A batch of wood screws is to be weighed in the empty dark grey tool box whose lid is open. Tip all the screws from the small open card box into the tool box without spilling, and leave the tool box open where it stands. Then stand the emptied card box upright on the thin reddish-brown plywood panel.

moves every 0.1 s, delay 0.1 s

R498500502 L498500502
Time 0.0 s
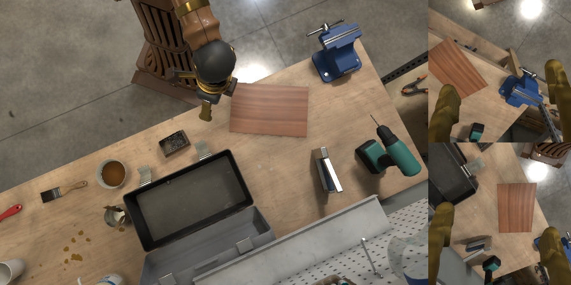C583 R499681297500600500537500593100e462604365 L546699388500600500537500593100e514614455

R497500501500501500500
R496502501500504501500
R493504501500507502500
R490506501501510503500
R487509500502513504500
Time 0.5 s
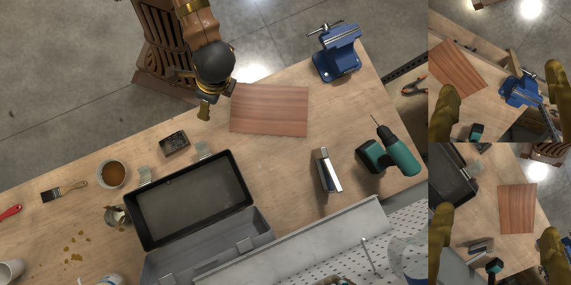C583 R498682298499600501542500591100e463604365 L546699388500600500537500593100e514614455

R484512500502516505500
R483514500503518505500
R483515500503519505500
R484516500504519505500
R484516500504519505500
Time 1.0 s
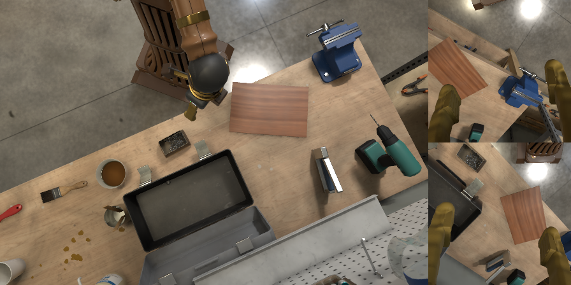C583 R492688298493600506563500578100e467606364 L547699388500600500537500593100e514614455

R483515499504519505500
R482515499504519504500
R482516498504519504500
R483517498505519503500
R482518497505519504500e521521474
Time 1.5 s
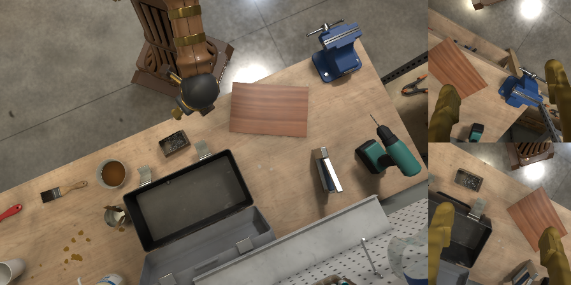C583 R486695297490598515582500557100e470609359 L546699388500600500537500593100e514614455

R483518497506518503500
R483518497506518503500
R483518497506518502500
R483519497505519502500
R483519497506519502500
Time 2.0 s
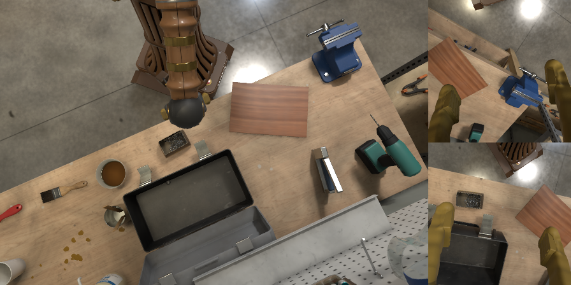C583 R479704295492596528596499530100e473614348 L546699388500600500537500593100e514614455

R483520497506519502500
R483520497506519502500
R483520497506519501500
R484519497506519500500e507524472
R484519496506519500500
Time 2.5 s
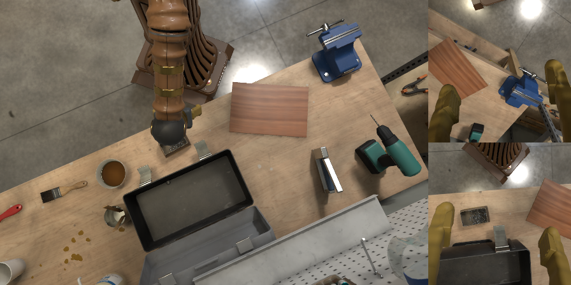C583 R473712294499593537600500504100e472618340 L547699388500600500537500593100e514614455

R484520495506518500500
R484521494506518499500
R483521494506519499500
R482521493507519498500
R483522493507519498500
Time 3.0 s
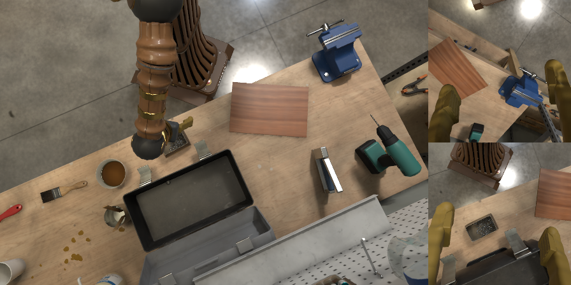C583 R467721292511589545597500476100e468624329 L546699388500600500537500593100e514614455

R483523492506519498500
R483524492506518498500
R483524491505519497500
R484525490506519497500
R484525489505519496500
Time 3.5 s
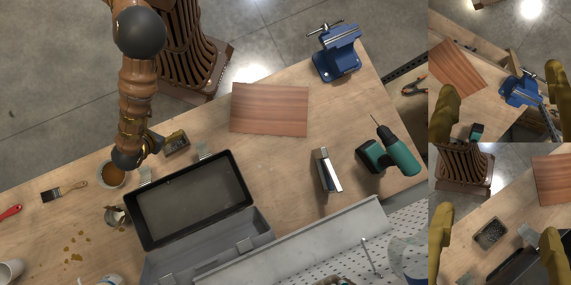C583 R460733288529583548585500448100e458634314 L547699388500600500537500593100e514614455

R484525490505518496500
R484524490505518496500e486529478
R484524489505519495500
R484525488505519495500
R483526487504519495500
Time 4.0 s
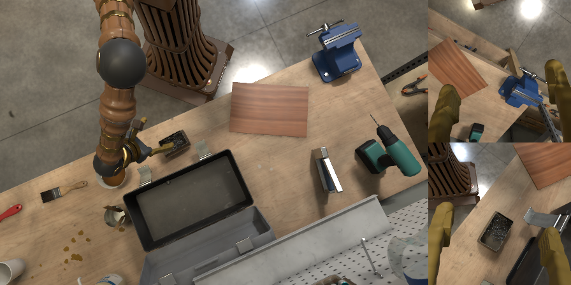C583 R454743284546577545570500429100e449643306 L547699388500600500537500593100e514614455

R483526486504519495500
R484526486503519494500
R485525487503517494500
R486523488502515495500
R488518490502513496500
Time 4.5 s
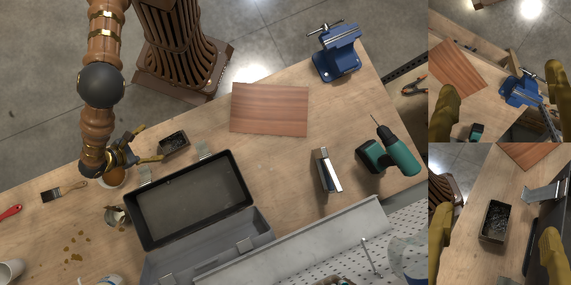C583 R448754278563570535548500413100e435655299 L546699388500600500537500593100e514614455

R490514493501510497500
R493508496501507498500
hold
hold
hold
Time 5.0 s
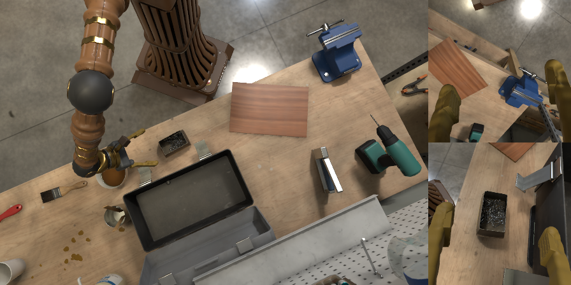C583 R445759275569567528538500407100e428661298 L546699388500600500537500593100e514614455

hold
hold
hold
R497498502
hold
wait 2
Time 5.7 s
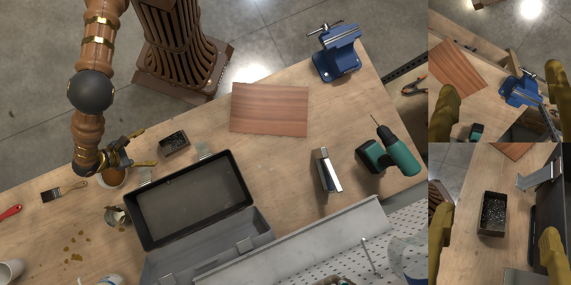C583 R445759275569567528538500407100e428661298 L546699388500600500537500593100e514614455

R499500501500500499495
R500502502
R502505502
R504509504500499499500
R507513505501499498500
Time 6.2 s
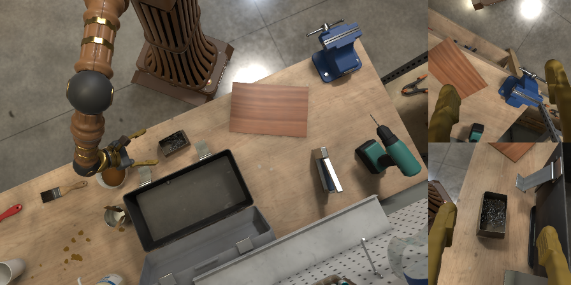C583 R446761276569566528538500407095e427662297 L546699388500600500537500593100e514614455

R511517507501499497500
R513520508501499497500
R514522509501499497500e500520497
R515522508501499497500
R514522509501499497500
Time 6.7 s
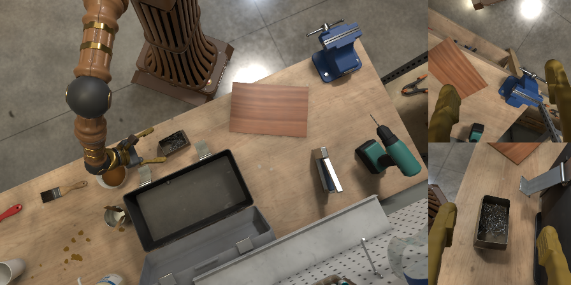C583 R451769278572563530539500408095e425668297 L546699388500600500537500593100e514614455

R514522509501499497500
R514521509501499497500
R514520508501499498500
R512518506501499498500
R510516505501499498500
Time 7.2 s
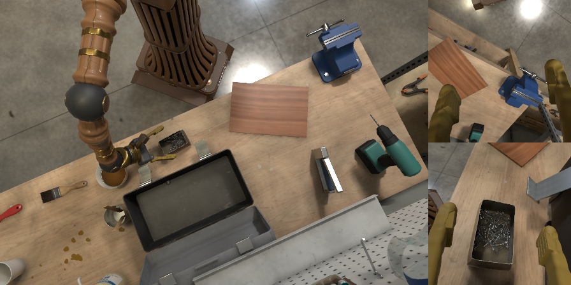C583 R458779281574559533541500409095e420677297 L546699388500600500537500593100e514614455

R508512505
R506508504500500499500
R504504503
hold
hold
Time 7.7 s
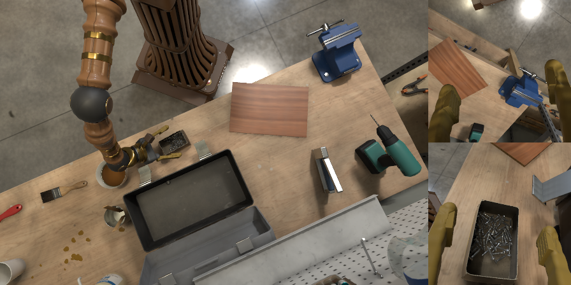C583 R462784283575557534542500409095e420684297 L547699388500600500537500593100e514614455

hold
hold
R499500501
R500502502500500500503
R501504502500500500503
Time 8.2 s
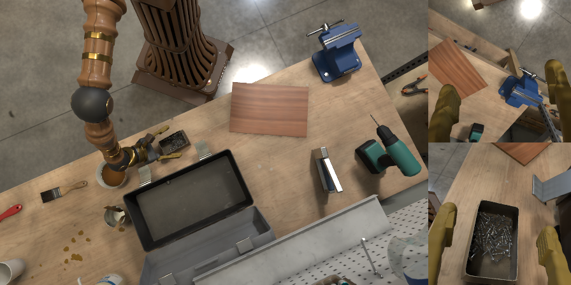C583 R462784283575557534542500409095e420684297 L546699388500600500537500593100e514614455

R501504502500500500497
R501505502500500500492
R501505502
R501505502
R501505502
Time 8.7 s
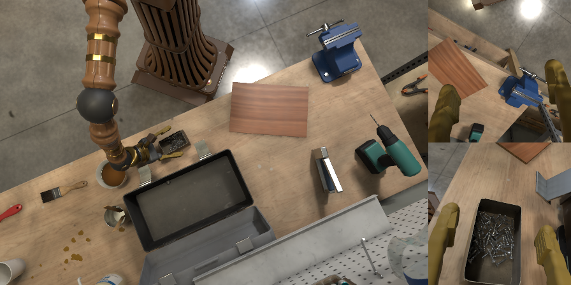C583 R463787283575557534542500409090e422687297 L546699388500600500537500593100e514614455

R501505502499499500500
R500505502
R501505502500500500503
R501505502500500500503
R501506502500500500496
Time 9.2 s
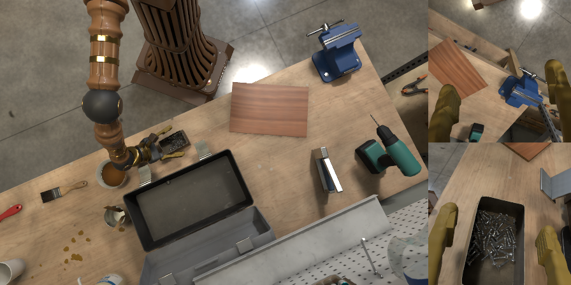C583 R464790284575557535542500409093e425689297 L546699388500600500537500593100e514614455

R501506502
R501506503500500500497
R501506502
R501505502
R501506502
